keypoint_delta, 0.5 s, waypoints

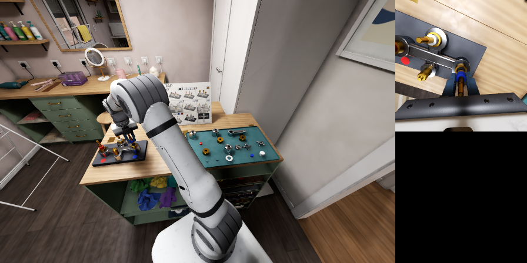R -371 544 521, 1 100 0, 82 0 57, 21. Base. Head -31 43. Camera 657, 0 68 74, 100 0 0

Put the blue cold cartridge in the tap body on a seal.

R500521500507501504494501495 B500500500 E501500
